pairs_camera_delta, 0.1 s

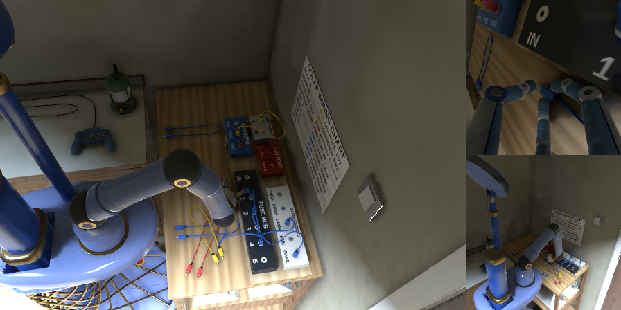R -34 141 1464, -2 -21 98, -3 98 21, 25, tips 0 -21 147, 18 10 146, -17 10 146. Base. Camera 2098, 4 -56 -83

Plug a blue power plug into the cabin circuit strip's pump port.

position x=+0 y=+3 z=+4 rotation rx=+0.0 ry=+0.1 rz=+0.0 thumb thumb_x=+0 thumb_y=+0 thumb_z=+0 index index_x=+0 index_y=+0 index_z=+0 middle middle_x=+0 middle_y=+0 middle_z=+0 | base forward=+0 left=+0 turn_left=+0.0
